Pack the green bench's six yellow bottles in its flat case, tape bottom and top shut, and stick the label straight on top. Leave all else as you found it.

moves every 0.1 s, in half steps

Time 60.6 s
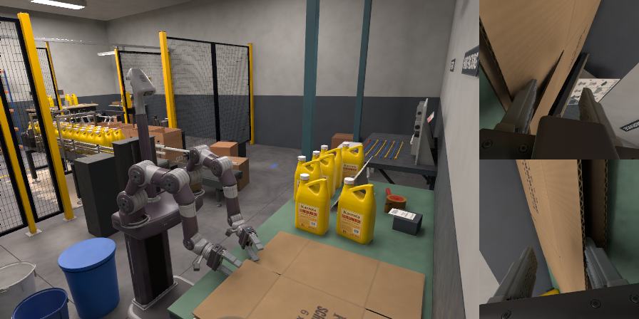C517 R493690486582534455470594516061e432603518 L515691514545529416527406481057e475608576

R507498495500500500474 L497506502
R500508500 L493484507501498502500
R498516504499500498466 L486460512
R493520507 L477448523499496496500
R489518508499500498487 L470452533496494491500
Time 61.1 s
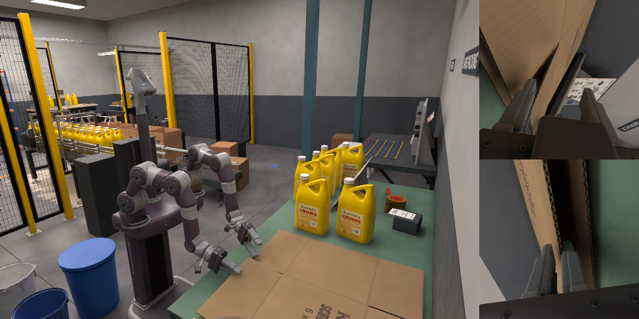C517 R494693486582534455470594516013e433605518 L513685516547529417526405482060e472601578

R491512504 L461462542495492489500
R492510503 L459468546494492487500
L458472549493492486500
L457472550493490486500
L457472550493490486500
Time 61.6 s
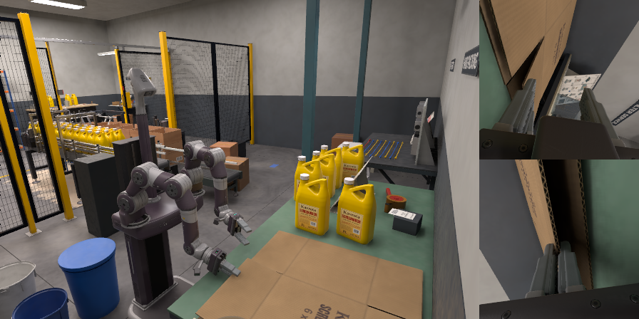C517 R493694486583531454473595516007e434608517 L503677528556519419517402488060e465597580

L459474546492490486500
L472484529
L489492512
hold
hold
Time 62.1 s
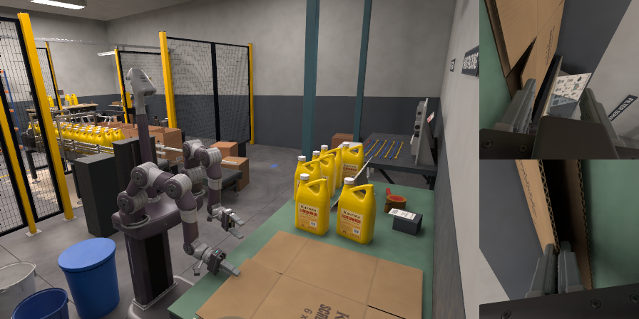C517 R493695486583531454473595516007e434608517 L497673534560513421512401492060e462597581

hold
hold
L497498500
hold
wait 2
R503464498505500504500 L492500479500500500515
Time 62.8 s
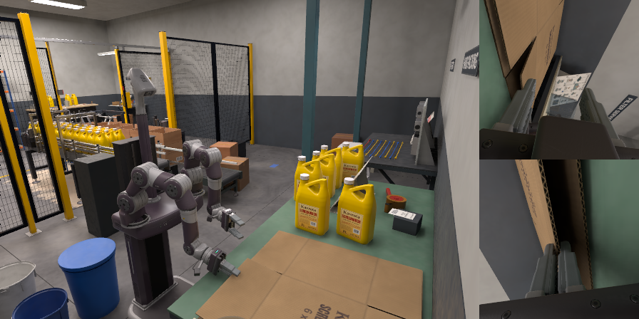C517 R493694486583532454473595516007e434608517 L497673534560513421511401492060e461597581

R507424493509500503500 L486500459500498500500
R512400489510500500500 L481500448
R514398488509502499500 L482500449500498500500
R516396489509502496500 L485500450500498500500
R515402490508502494500 L483502451500498500500
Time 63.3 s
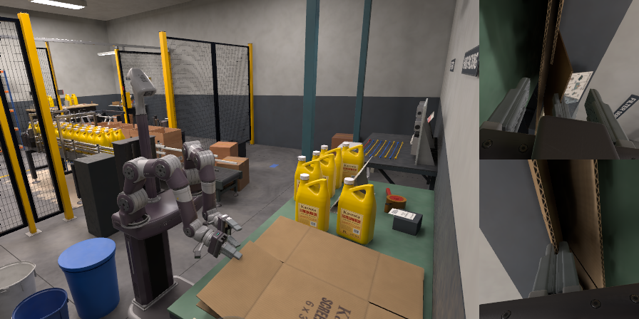C517 R496670483583535457472593523003e424588519 L493674520562513423511401492075e454598573

R511434495 L483500451500498500500
R506470498502502496500 L487500453500498500500
L507502461
L525504470
L536504478
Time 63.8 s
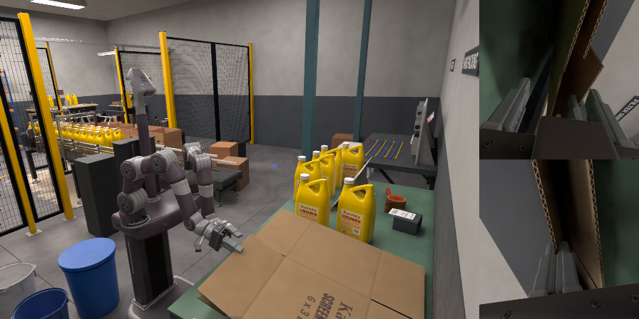C517 R497665483583535456473593524003e421582521 L495675509563513423511401493075e452600567

L538502478500500500490
L535508483
L530516487500500500485
L521524492
L516530499
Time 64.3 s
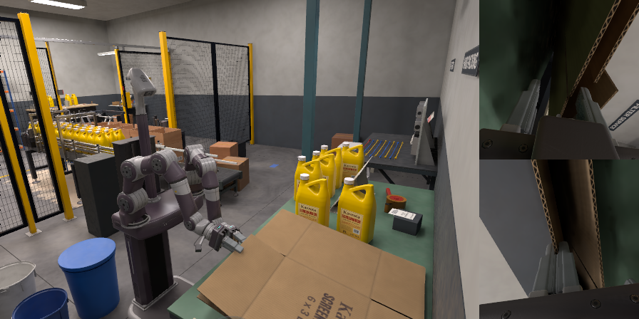C517 R497665483583535456473593524003e421582521 L503680505563513423511401493049e457605566

L517532507
R498496501 L522528514502500499475
R499492498504500495500 L534516525505502487500
R499490498507502495500 L550502533509504472500
R494490499507500495500 L561496545512504468500
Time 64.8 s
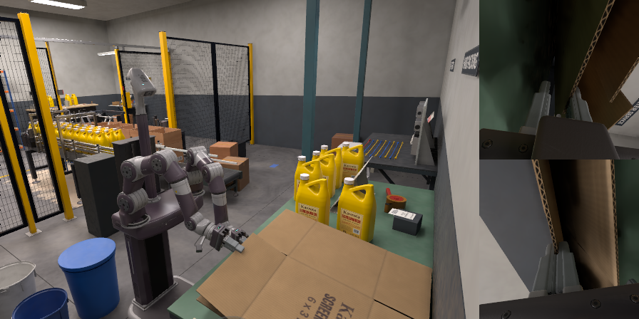C517 R498664482583534456477593529003e421582521 L511685510562508422498401488025e464612567

R492488499505498497500 L567496554509504472500
R491490497503498498500 L565496565506502481500
R492492499506502498500 L562494569
R492490496507502495500 L558496577500498497500
R493488493507504495500 L558496579
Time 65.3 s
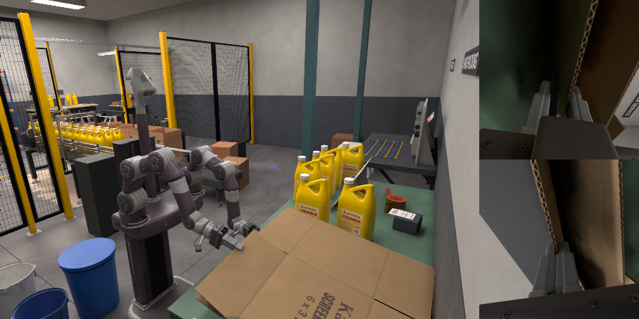C517 R497662482585534460479592533003e419581520 L525684526561504421486402484025e477614579

R493490490505504497500 L556498578
R494488492505504494500 L549494571500500500475
R493488493510506490500 L532470546505500497500
R491488494515506490500 L511450516510500493500
R490490492 L504460502508500494500
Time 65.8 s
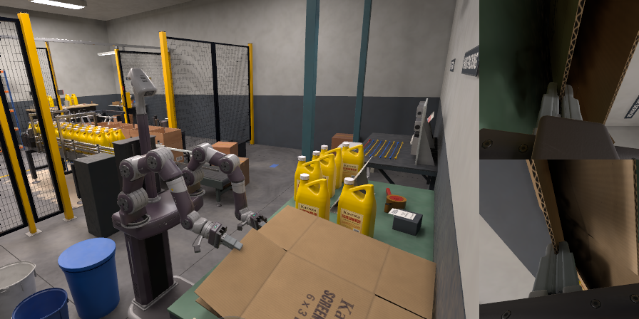C517 R497660481586533462483590540003e417580519 L533678538561506421483404480007e483609591

L502480499
hold
L504496502
R497498495503504498500
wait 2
R488492494512508479500 L503488505518500487500
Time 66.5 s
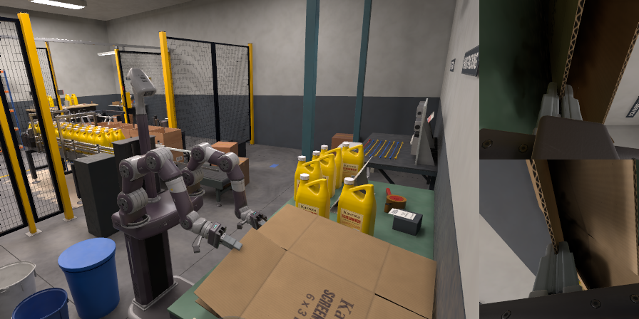C517 R496660481586533462483590541003e417580519 L533678538561506421482404479007e482607591

R480486492524512461500 L503482508535500473500
R474484491533514453500 L501480509542500466500
R474486491533516453500 L500482507542498466500
R477488492534516454500 L497480507543494468500
R478482493535516456500 L493474505544494469500
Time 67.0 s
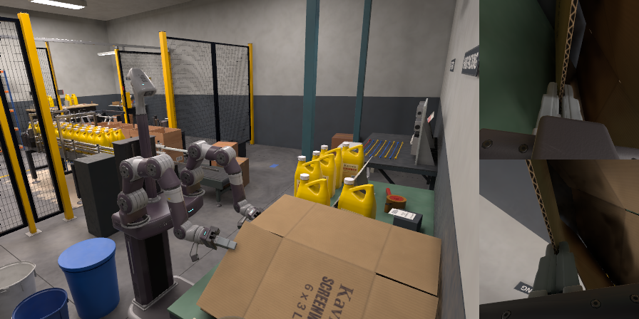C517 R491657480591509460519577561004e418587515 L533674539564517425460424449007e478598593

R482472491540516460500 L492462503547494472500
R486460490545516464500 L496454501548492474500
R491458487546516465500 L496456501551492475500
R491460487548516467500 L497462502549492473500
R490468482549512468500 L500470503551494472500
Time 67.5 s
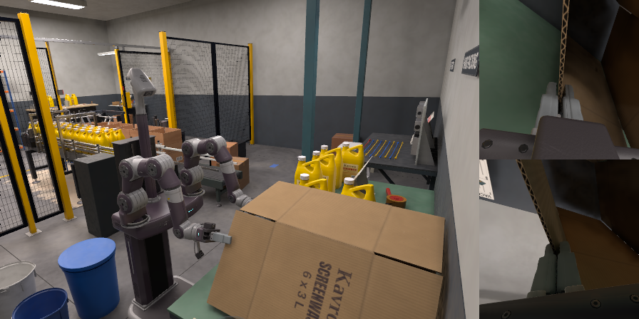C517 R488647478587494451547541578006e418586517 L532663539572528437449461424009e466584592

R488472479550508470500 L501478504550496470500
R484482474551506472500 L501486504550496470500
R483492475552504473500 L502494506550496470500
R484502477551502472500 L501500504550500470500
R482514478551502472500 L501508504548500471500
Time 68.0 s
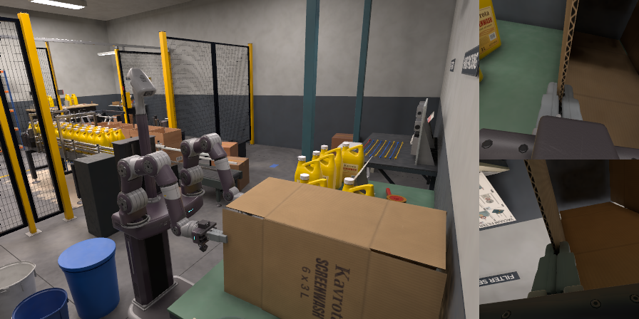C517 R485643472584492446554494584005e415583516 L533660540581531451446509416007e461581590

R484528480552502473500 L502514503547500472500
R485540481552500473500 L502522503547500472500
R486552483552498473500 L500528503545500471500
R487562485552498473500 L500536503545500471500
R488568486552498473500 L498540501544500472500
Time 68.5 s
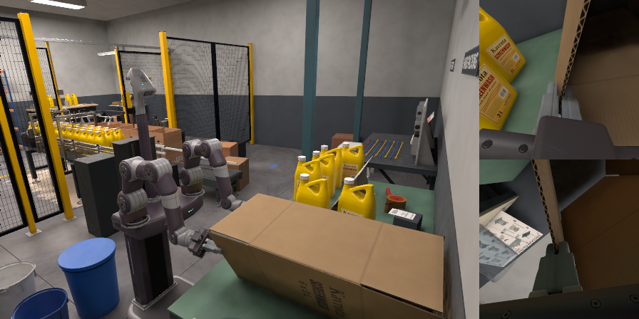C517 R481652465581493442546446570003e418590511 L533667541589527463454555430007e463587582

R492564491543496478500 L498538501536500475500
R498516504510496498500 L497506500505500494500
R507462517475496520500 L498468497474502515500
R512436528454496532500 L496450498456502528500
R513440530452494533500 L496452498450500530500
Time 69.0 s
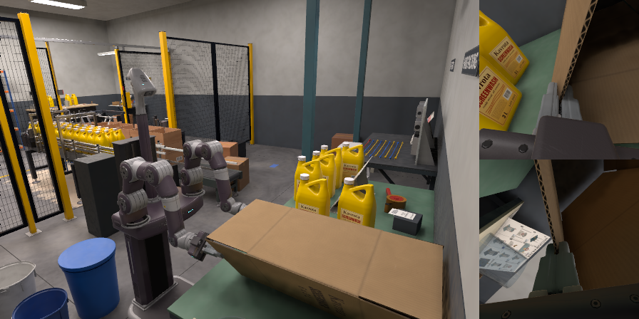C517 R481652466581495442547447570003e417589512 L533667541589527463454554429007e463587582

R515452526453496530500 L498462494450500530500
R514462524455496529500 L500468493453500530500
R515472526455496529500 L498478494453502530500
R513482525457498525500 L496484498455502526500
R507492517473498517500 L497490500473500517500
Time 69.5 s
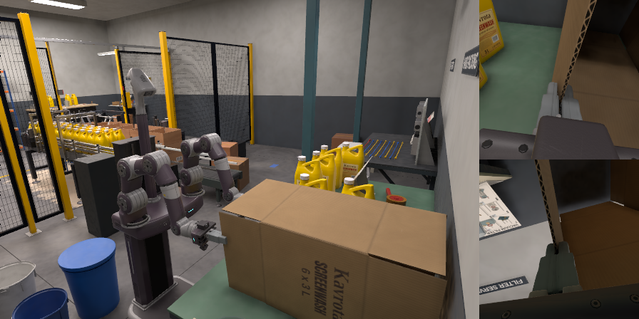C517 R485643472584495445554495584003e414582517 L533661540581532450446506416007e461581590

R502496506 L499494498489500505500
hold
hold
R498498501500500500500
L498496501500500500500
hold
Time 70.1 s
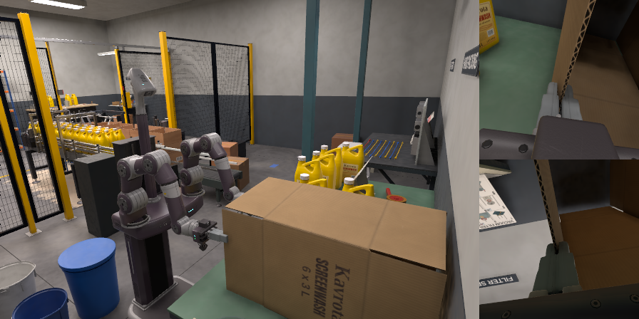C517 R486643473584495446554500584003e414582518 L533660540580532449446500416007e461580591

hold
R497498500500500500519 L500498500500500500510
L500498500500500500509
R498498501
hold
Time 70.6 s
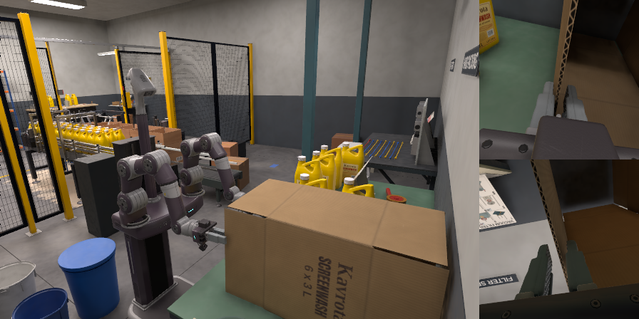C517 R485643473584495446554500584022e414582518 L533660540580532449446500416016e461580591

R498500501
R503516498506502508500 L502500499500502500500
R511538495513502518500 L508500497
R515552494517502525500 L514500495499504498500
R515556494519504528500 L515500494
